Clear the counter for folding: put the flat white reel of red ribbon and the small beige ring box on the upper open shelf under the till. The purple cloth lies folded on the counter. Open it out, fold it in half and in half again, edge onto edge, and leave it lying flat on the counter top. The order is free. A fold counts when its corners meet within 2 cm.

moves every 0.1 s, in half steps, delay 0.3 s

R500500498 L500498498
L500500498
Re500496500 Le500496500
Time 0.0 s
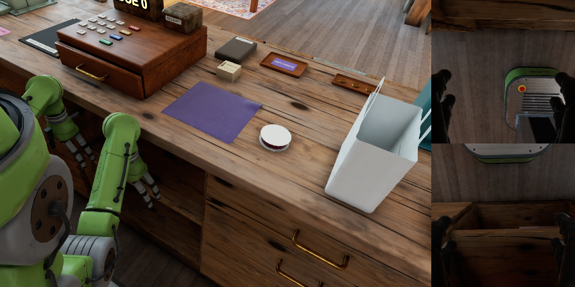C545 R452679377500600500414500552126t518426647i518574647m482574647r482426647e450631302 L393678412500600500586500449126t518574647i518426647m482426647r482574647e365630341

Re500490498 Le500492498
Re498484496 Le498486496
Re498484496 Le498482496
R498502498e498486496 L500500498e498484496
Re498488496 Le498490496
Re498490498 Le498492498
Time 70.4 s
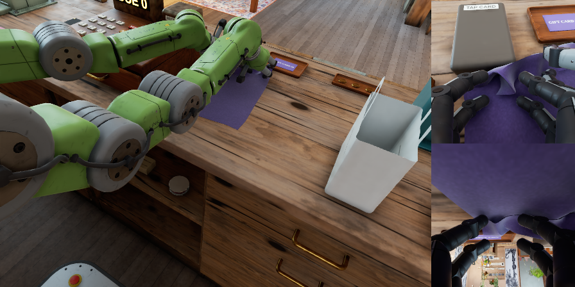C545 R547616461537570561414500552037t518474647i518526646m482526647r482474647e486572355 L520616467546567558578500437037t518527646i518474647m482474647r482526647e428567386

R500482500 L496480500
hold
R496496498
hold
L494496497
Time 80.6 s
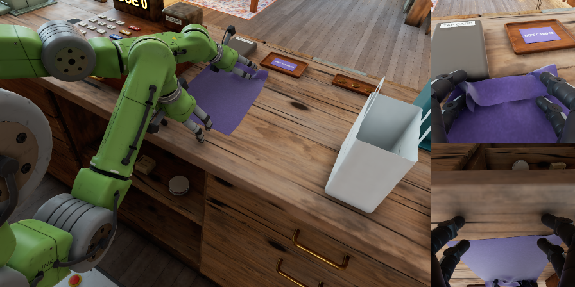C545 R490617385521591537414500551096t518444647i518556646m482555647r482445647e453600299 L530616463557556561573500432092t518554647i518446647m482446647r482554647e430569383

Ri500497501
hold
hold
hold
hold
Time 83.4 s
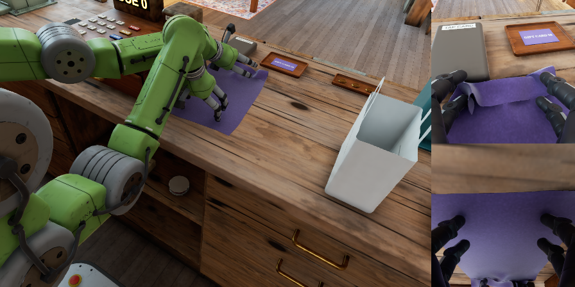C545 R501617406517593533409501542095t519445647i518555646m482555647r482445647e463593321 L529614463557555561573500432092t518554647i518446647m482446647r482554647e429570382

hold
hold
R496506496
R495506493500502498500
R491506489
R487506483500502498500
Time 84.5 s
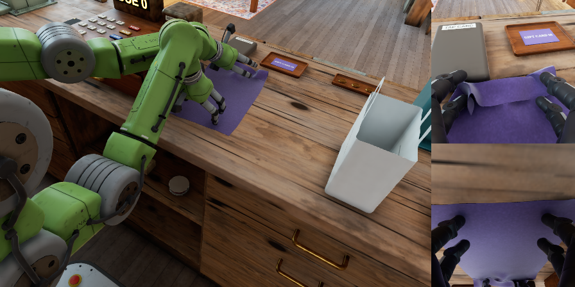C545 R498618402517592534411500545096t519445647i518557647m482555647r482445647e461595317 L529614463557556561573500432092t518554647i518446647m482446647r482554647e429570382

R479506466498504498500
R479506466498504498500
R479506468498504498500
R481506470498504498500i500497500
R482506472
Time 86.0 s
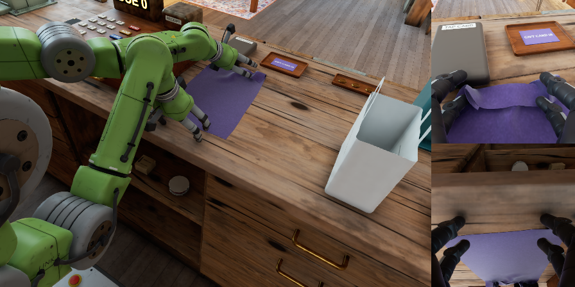C545 R489617387521591535414500552095t518445647i518555646m482555647r482445647e454599302 L529614463557556561573500432092t518554647i518446647m482446647r482554647e430569382

R501478508498498498500i500501500 L481492470498500502500t500497500i500502500m500502500r500498500
R512484523498494500500 L480484472496500504500t500495500i500504500m500504500r500496500
R521492538498492502500i500501500 L480474476493500505500t500492500i500510501m500510501r500490501
R528494547498492502500 L482470480491500509500t500497500i500503500m500504500r500497500
R528496549498492500500i500501500 L481468482491500511500i500504500m500504500r500496500
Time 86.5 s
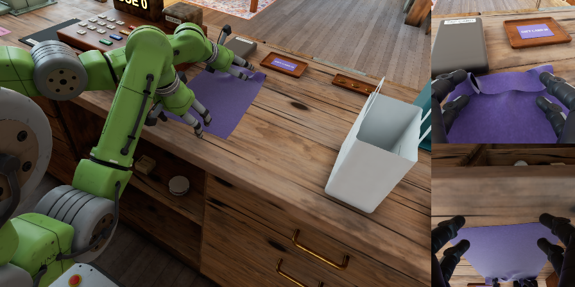C545 R491614389521592534413501550094t519444647i518554647m482555647r482445647e455596305 L525612456556557560573500432088t518551647i518448647m482448647r482552647e424578377

R522502542498492500500 L479466482489500509500t500500499i500503499m500504499r500497499
R517506534 L476468482489500509500t500496500r500496500
R508510521 L470476481489500511500t500491500i500504500m500505500r500495500
R501516508 L466486481489500511500t500494500i500505500m500505500r500495500
R500516502 L463492483489498509500t500496500i500505500m500505500r500495500
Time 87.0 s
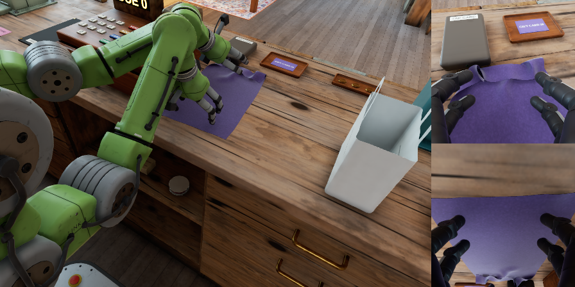C545 R498614401517593533410501544095t519444647i518555647m482555647r482445647e461593318 L520605451551567554573500431076t518547647i518455647m482456646r482545647e423576376

R498514500 L467492485491498507500t500495500i500505500m500505500r500495500
L481496490495500506500i500505500m500504500r500495500
R498506498 Li500505500m500505500r500495500
Lt500494499i500511499m500511499r500490499
Lt500499500i500501500m500501500r500499500
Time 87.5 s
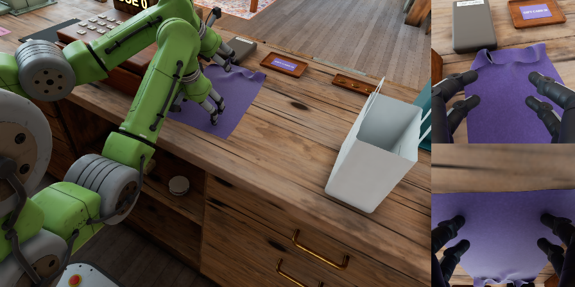C545 R498617402517593533410501544095t519444647i518555647m482555647r482445647e461594318 L512603447546574549573500432059t518537647i518462647m482462646r482538647e420576375

Lt500501500
hold
R496506498 Lr500502500
R494506495
R493506491e495496492 Le502500502
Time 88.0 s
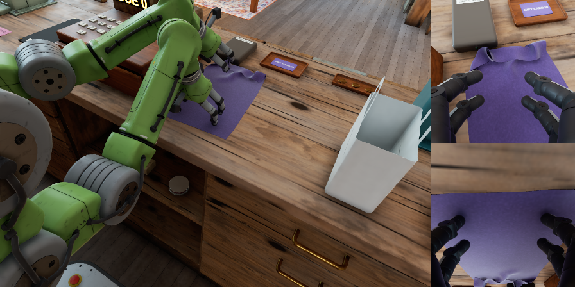C545 R498617402517593534410500544095t519444647i518556647m482555647r482445647e461594318 L512603447546574549573500432054t518535647i518465647m482465646r482535647e420576376

R489506485
R486504479500502498500
R484504475500504498500
R482504472i500499500
R482504472498502498500 L498498500
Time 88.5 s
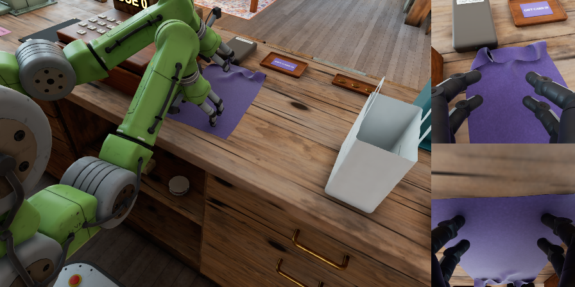C545 R497617400517592534411500545096t519444647i518556646m482555647r482445647e460594315 L512603447546574549573500432055t518536647i518464647m482465646r482535647e420576376

R481504470500504498500
R481504470500504498500
R483504470500504498500
R482504472500504498500i500498501
R484504475498504498500
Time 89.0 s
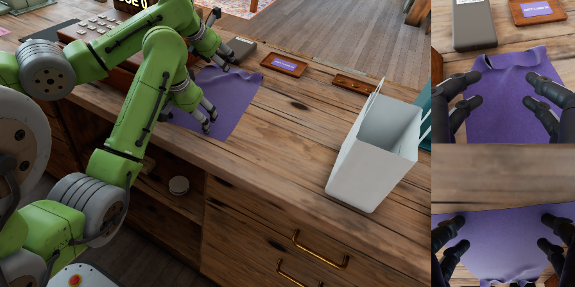C545 R493618393519592535412500548096t519445647i518556646m482555647r482445647e456597308 L512603447546574549573500432055t518536647i518464647m482465646r482535647e420576376

R486504479
R489504483498502498500
R491504487
hold
hold
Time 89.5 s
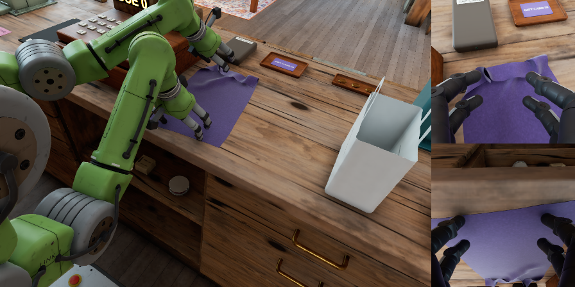C545 R490617387521591535414500551096t519444647i518556647m482555647r482445647e454598302 L512603447546574549573500432055t518536647i518464647m482465646r482535647e420576376

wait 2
R498498496 L503506494502500496500t500499500i500502500m500501500r500498500
R498490498 L507512489507500493500t500495499i500507499m500507499r500493499
R500482502500498498500i500498500 L509518485511502489500t500498500i500502500m500502500r500498500
R501478506500496500500i500500499 L510518483513502487500t500494500i500506500m500506500r500495500
R506486519500492500500i500501500 L509518485511500487500r500496501
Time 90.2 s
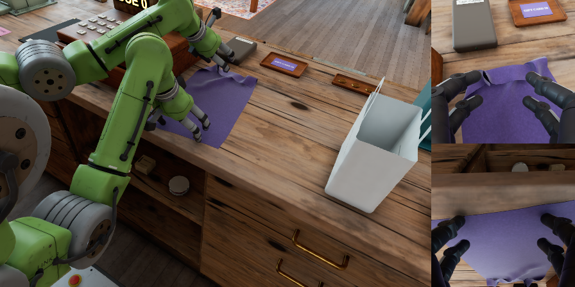C545 R489617386521592534414500551095t519444647i518555647m482555647r482445647e454597302 L513604446547573550573500432054t518535647i518465647m482465646r482535647e420578374

R509494529498488500500 L511518485511500489500t500494500i500507500m500507500r500493500
R511502531498488502500i500501500 L511520487511502491500t500496500m500504500
R511506529500490500500 L507520491509502493500t500496500i500504500m500504500r500494499
R506510519500494500500 L504516496t500496500i500504500m500504500r500495500
R501514508 L502518500t500496500i500504500m500504500r500495500
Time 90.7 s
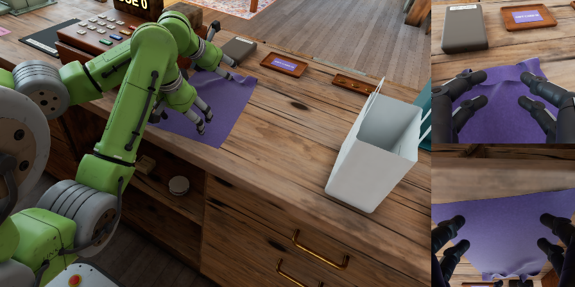C545 R491614391518592534411501545095t519444647i518555647m482555647r482445647e456595308 L516609442554562556572500431038t518527646i518474646m482474646r482527647e416587369

R500516502 L502516502t500496500i500504500m500504500r500496500
R498514500 L502514504t500496500i500504500m500504500r500496500
L505506510500500498500t500499500i500502500m500502500
L509502517t500496499i500507498m500507498r500492498
L510500523502502498500t500500501i500501500m500500501r500499500
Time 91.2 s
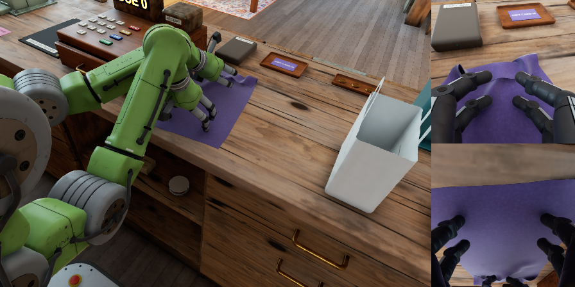C545 R493617395516592535409500542095t519444647i518555646m482555647r482445647e457596310 L518614442556559558572500430025t518521646i518479646m482479646r482520646e416589369

L512498525504502496500t500497499i500505499m500504499r500496499
L512498525t500500501i500498501m500499501r500503501
Rt499500500i500501501 L512498525502500498500
L514498525502502496500
L514498525502502496500
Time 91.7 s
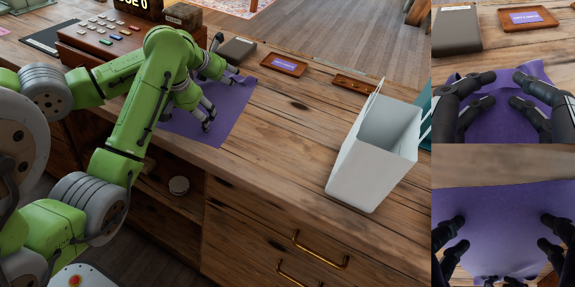C545 R493618395516592535409500542095t519444646i518555646m482555647r482445647e457596310 L521615448558557558571500430017t518518646i518484646m482483646r482515646e419585373

L512498527504502496500
L510498525504502496500
L510498525505502494500
Rt501500500 L512496525505502494500
L512496525505504494500
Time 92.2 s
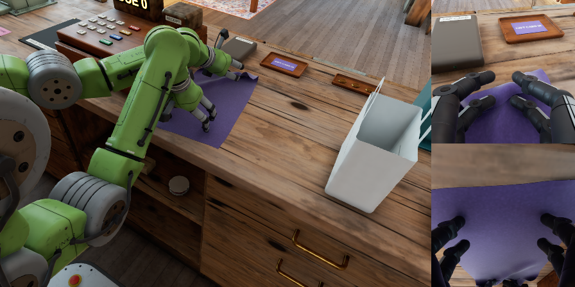C545 R493618395516592535409499542095t518444646i518555647m482555647r482445647e458596310 L526615455560554559570500429020t518518647i518482646m482483646r482517646e423580377

L510494525505504494500
L508492523505502494500
L506488519504502496500m500499500
L503480512504502496500
L501472508502500496500
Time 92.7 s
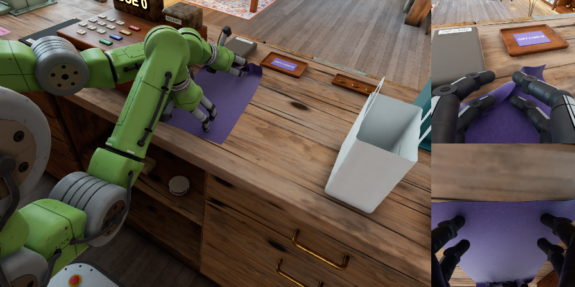C545 R493617395516592535409499542095t519444646i518555647m482555647r482445647e458596310 L529614463564549560569499427020t518518647i518482646m482483646r482517646e426574382

Ri500501500 L500472504502500496500
Rt499500500 L498474504
hold
hold
L498498500
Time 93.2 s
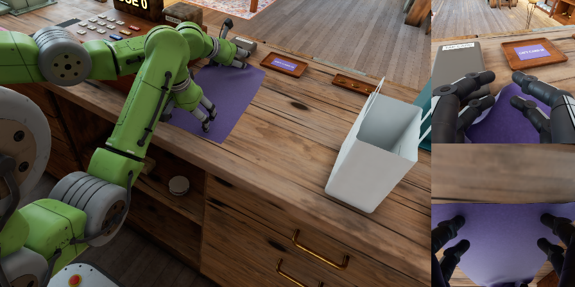C545 R493618395516592535409499542095t519444646i518555647m482555647r482445647e458596310 L531608465566545561568500427020t518518647i518482646m482482646r482517646e427572383

Rt501500500
hold
L496498496
L493492487498498504500
L490486477493496507500
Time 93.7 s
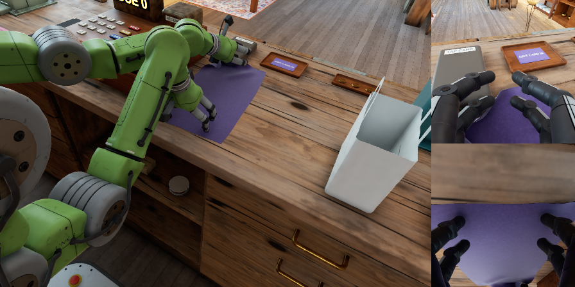C545 R493618395516592535409499542095t518444646i518555646m482555647r482445647e458596310 L531607466566545561568500427020t518518647i518482646m482482646r482517646e427572383

L487482471489496511500
L485482467489496513500
L479484466489496511500
L473490465489494511500
L469494465489494511500
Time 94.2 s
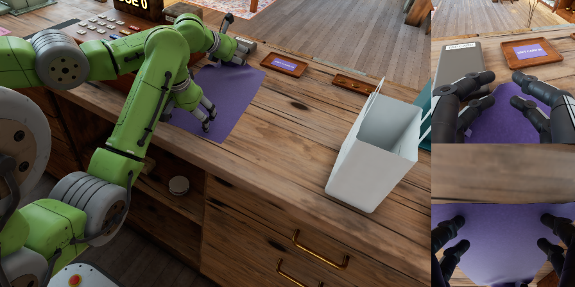C545 R493618395516592535409500542095t519444646i518555646m482555647r482445647e458596310 L529604461561552559570500428020t518518647i518482646m482482646r482517646e426573380

Ri500501501 L467496467489496511500
L469498469489498509500
L474498476491498507500
L485498487495498506500
L494500495
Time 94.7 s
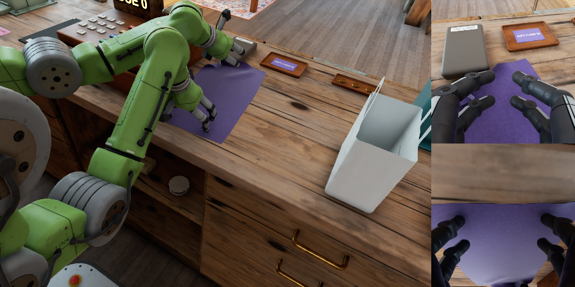C545 R493618395516592535409499542095t519444646i518556647m482555647r482445647e458596310 L521603451553563556573500431020t518518647i518482646m482482646r482517646e423576376

hold
hold
hold
hold
Rt499500500
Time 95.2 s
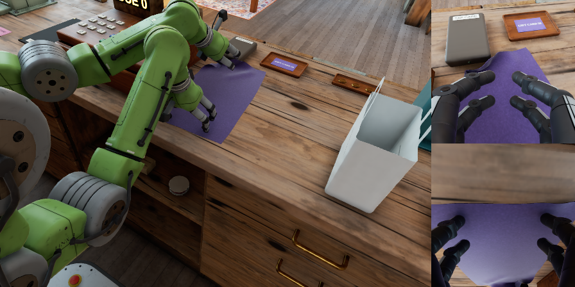C545 R493617395516592535409499542095t519444646i518555647m482555647r482445647e458596310 L519603449551567555573500432020t518518647i518482646m482482646r482517646e422576375

L498500502
Ri500502500
hold
Rt501500500
hold
R496510500
R496514500i500501500
hold
R498516498
R496518498498502498500
R494518495498502496500
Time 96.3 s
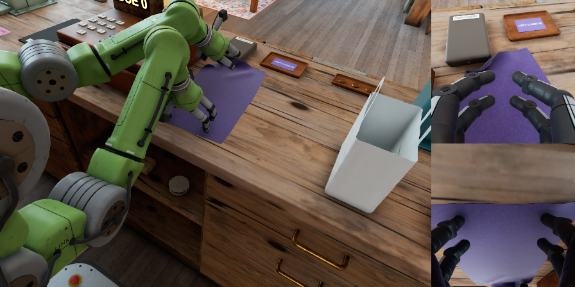C545 R493618395516592536409499542096t519444646i518556646m482555647r482445647e458596310 L519603449551566555573500432020t518518647i518482646m482482646r482517646e422576375

R493518489498504496500t500501501
R491518483498506496500
R488520477498506496500
R485518471498506498500
R485518469496506498500t501501500
R485518471496506498500i500497502
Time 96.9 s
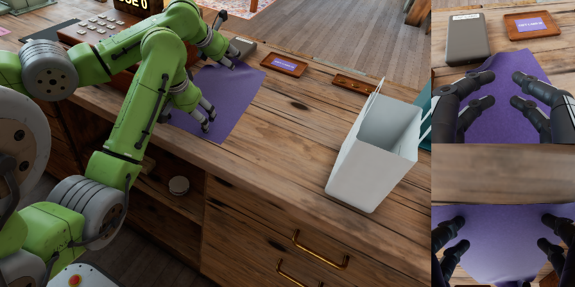C545 R492618393518591536411500545097t518444647i518557646m482555647r482445647e456597307 L519603449551567555573500432020t518518647i518482646m482482646r482517646e422576375

R486518473498504498500
R488518475498504498500i500495502
R490518479496504498500i500493502
R491518483t502501500
R493518487i500491502
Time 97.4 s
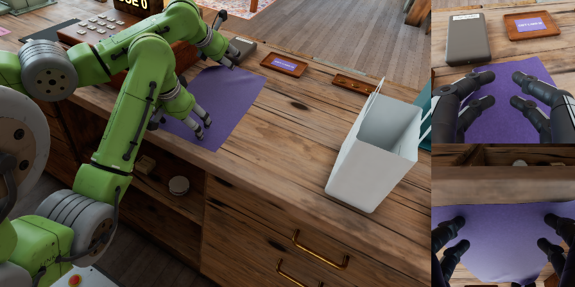C545 R490617387521591536413500550100t518444647i518560646m482555647r482445647e453599301 L519603449551567555573500432020t518518647i518482646m482482646r482517646e422576375

R495518492496500498500t501501500i500495501m500499500
Rt500505500i500491501m500493500r500506500
Rt500509501i500486502m500487501r500512501
Rt500510501i500484502m500488501r500512501
Rt500505500i500491501m500498500r500502500
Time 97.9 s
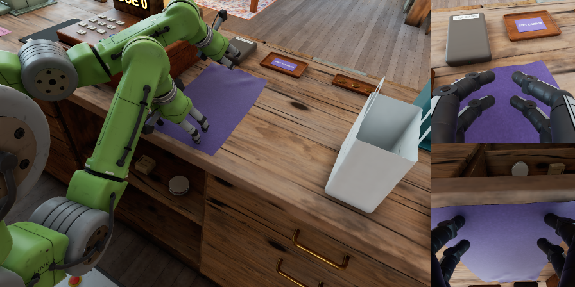C545 R489617385522591536415500552100t518444647i518560646m482554647r482445647e453599299 L519603449551566555573500432020t518518647i518482646m482482646r482517646e422576375

Rt501501500i500495501m500507499r500494499
Rt501501500i500495501m500507499r500494499
R498516496m500504499 L491492493502504502500i500499500m500499500r500501500
R499514494 L476478480505510507500
R499508494 L459464466509516513500t500502499i500497500m500498500r500503500
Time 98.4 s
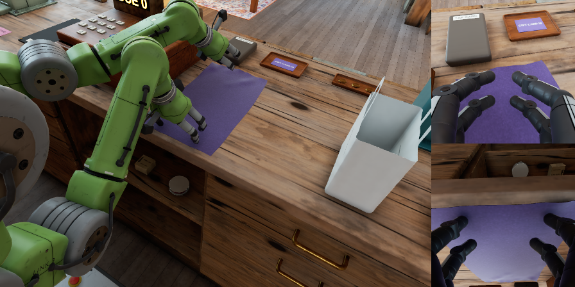C545 R488618385522591536415500552095t518448647i518559646m482548647r482452647e453599299 L519603449551566555573500432020t518518647i518482646m482482646r482517646e422576375

R498504496 L446454457511522517500i500498500
R498500496496498498500 L438446450512526519500t500504500i500497500m500497500r500504500
R498494496i500494501 L434442446512528521500
R498490498t500497500m500504501r500496500 L433444444512528521500t500504500i500496500m500496500r500504500
R498488500498500500500t500495500i500499500m500506500r500495500 L431450444514528521500i500497500
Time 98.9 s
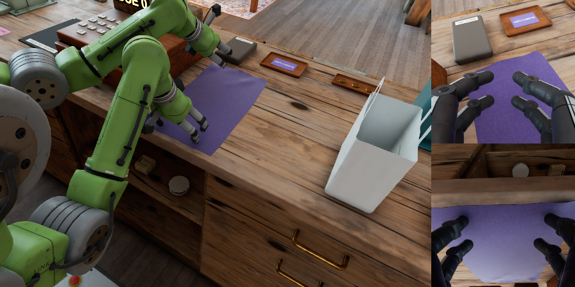C545 R489617385521591535415500552095t518449647i518560646m482550646r482450647e453598300 L509595441552568552562512423024t518520646i518480646m482480646r482520646e414581370

R498486500t500496500 L427460445514528521500t500503500i500497500m500497500r500503500
R498484502 L421470443512530523500m500498500
R498486502m500501500 L417484442512530521500t500502500i500497500m500497500r500502500
R500486502 L413494442514530521500i500498500m500498500
R502490502 L409500442514530521500t500502500i500497500m500497500r500503500e445524469
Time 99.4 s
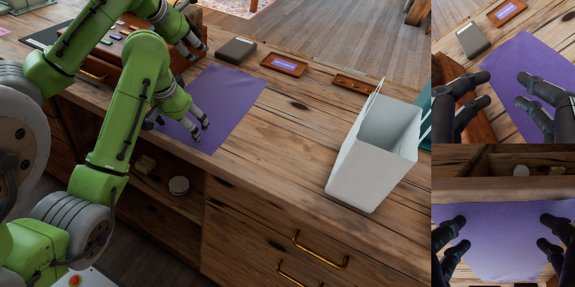C545 R489615384521592533414501551094t519445647i518555647m482555647r482445647e454597301 L490582426552570548536533413033t518525646i518475646m482476646r482525647e403583363

R503496506500498500500 L409502442512530521500t500502500r500502500e443524467
R505500508 L411504442512528521500t500503500i500498500m500498500r500503500
R507500511500496500500 L415506444514528521500t500502500
R505504510498496500500 L420512447514530519500t500502500i500498500m500498500r500502500
R505506510498498500500 L430522454517530518500
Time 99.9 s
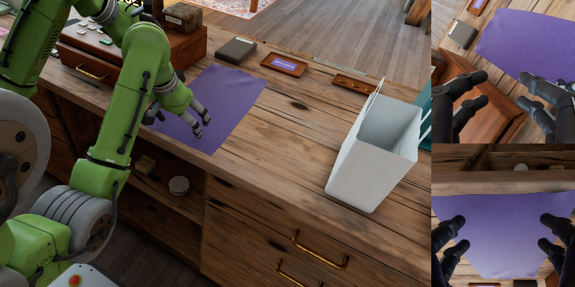C545 R489613386521592533414501551095t519445647i518555647m482556647r482445647e455596304 L466581410552573544503549413040t518528646i518472647m482472647r482528647e386590353

R505506507 L441530461519528516500t500501500r500501500
R504508502500498500500 L455540468521528514500i500499500m500499500
R500510500 L462548473523528510500t500501500i500499500m500499500r500501500
R498510500 L466552473523528510500
R498510500 L466548475523526510500t500501500i500499500m500499500r500501500
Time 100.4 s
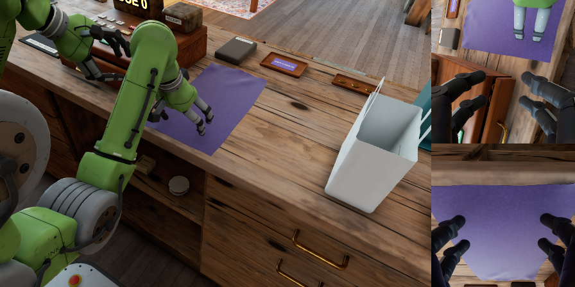C545 R491614389520593532413502549095t519445647i518555647m482556647r482445647e456596306 L448587398553574542473562426044t518530646i518470647m482470647r482530647e369598343

R498512498 L468546477523526508500r500501500
R498512498e498502496 L472542479519522508500e445528465
R500510498 L476534482518518506500
R500510498 L485522489512514505500
L494508495
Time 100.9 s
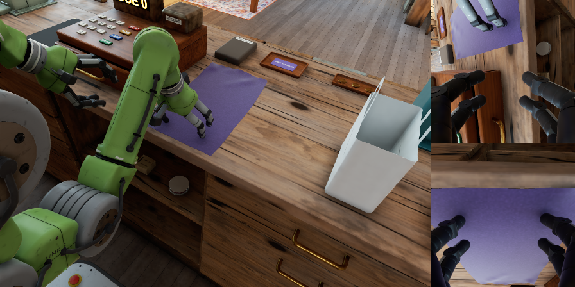C545 R491617389520592533412502548095t519445647i518555647m482556647r482445647e455597305 L439600392558569545452572451046t518531646i518469647m482469647r482531647e352608332

hold
L500502500
Ri500501501
R498510498
R498512498
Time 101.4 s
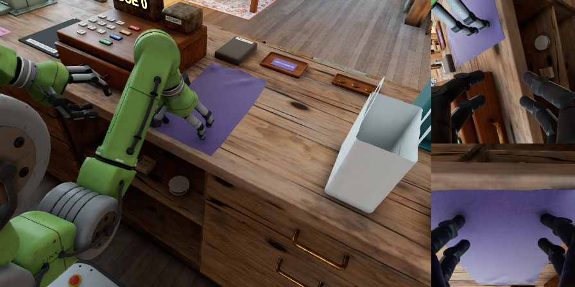C545 R491617389519592533412501548095t519445647i518555646m482556647r482445647e455597305 L436603390559567545446574460046t518531646i518469647m482469647r482531647e348609329

R498516500
hold
R498518496
R497518494498502498500
R493518487500502498500
R488518479498502496500i500502501
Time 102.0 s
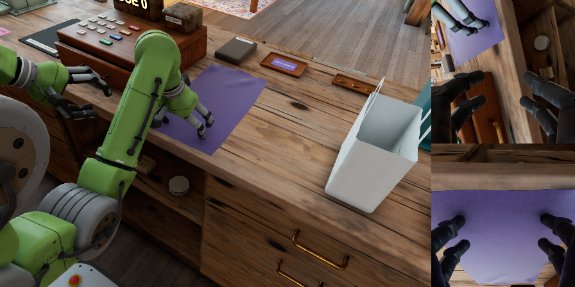C545 R491618389519592534412500548095t519445647i518555646m482556647r482445647e455597305 L436604390559567544446574460046t518531646i518469647m482469647r482531647e348609329

R484518473498502496500
R483518470
R481518470498502498500
R482518472498502496500i500497501
R486518477i500496501
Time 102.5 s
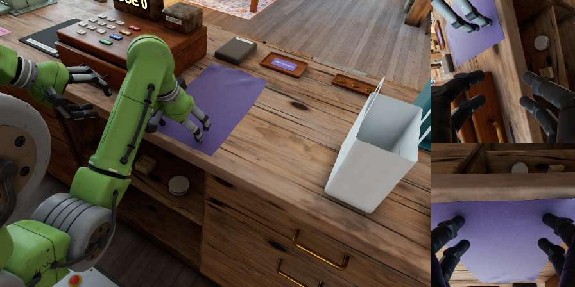C545 R489617384520591536414500550099t518444647i518559646m482556647r482445647e453599300 L436604390559567544446574460046t518531646i518469647m482469647r482531647e348609329

R490518481498500498500t501502500i500495501
R493518487i500494501
R497518492i500493501
Ri500493501
Ri500492501
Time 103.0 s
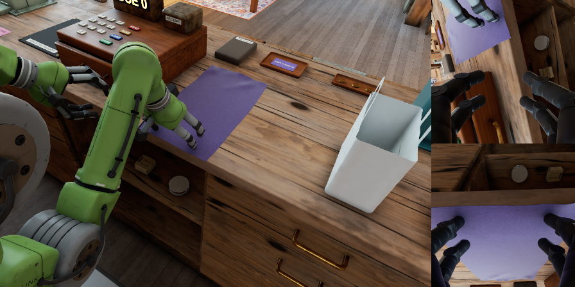C545 R486617380522590537415499552100t518444646i518559646m482556647r482445647e451600294 L436604390559567544446574460046t518531646i518469647m482469647r482531647e348609329

Ri500491501
R499518494t502502500i500491502
R497518492i500490502
R495518488i500489502
R493518483t501503501
R491518483i500489502
R493518485t501502501
R495520490i500490502
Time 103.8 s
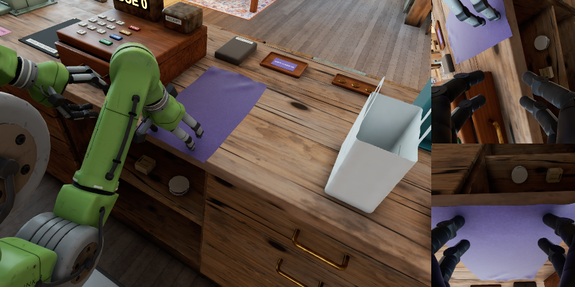C545 R485617379522590537414500552097t519445646i518557646m482556647r482445647e451600293 L436604390559567544446574459046t518531646i518469647m482469647r482531647e348609329

R497520492
hold
hold
Rt501501500i500492501
Ri500493501
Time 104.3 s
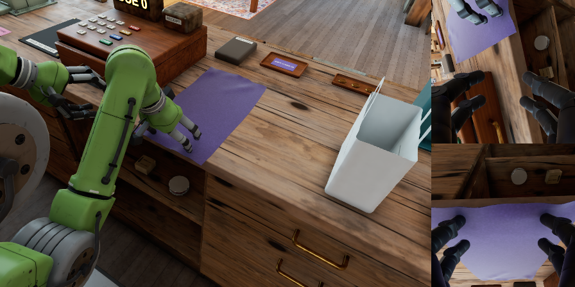C545 R484617377522590537414499552094t519445647i518555647m482556647r482445647e450601291 L436604390559567544446574460046t518531646i518469647m482469647r482531647e348609329

R504516500i500494501
Ri500495501
Rt499500500
Ri500496501
Rt499499500 L502500500
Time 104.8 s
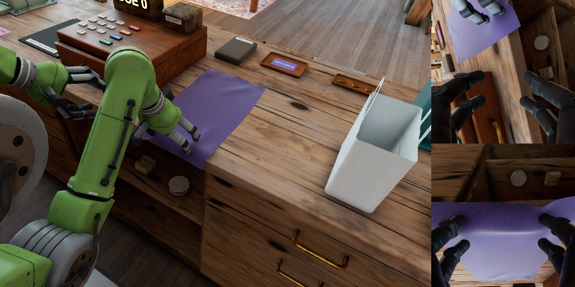C545 R483618376521591537414499551092t520446647i518553647m482556647r482445647e450601291 L436603390559567545446574460046t518531646i518469647m482469647r482531647e348609329

hold
R504512502i500497501
R504504502
R504498502t499499501
R504490502t499500501m500499500
R502480498t500503500i500497500m500496500r500503500 L500500500
R499472494502500496500t500507500i500493500m500491501r500509501
R499470490505500494500t500510500i500489500m500487501r500513501
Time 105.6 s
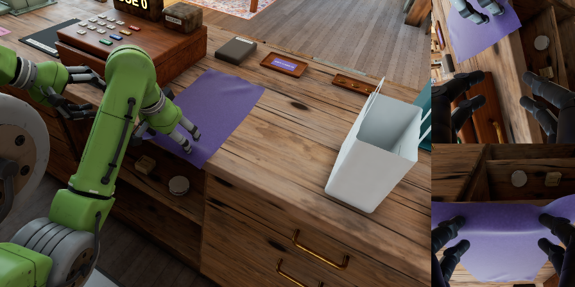C545 R484617377521591536414500551092t518444647i518552647m482556647r482445647e450600292 L436603390559567544446574459046t518531646i518469647m482469647r482531647e348609329

R501472486503498492500t500499500i500501500m500499500r500500499
R503478484501490488500t500501499i500497499m500496499r500503499
R506488482498482482500t500496499i500503499m500502499r500498499e492490471
R508494479494478477500t500503500e491492469 Le498500500
R508498477494476477500t500501500i500501500m500499500r500501500
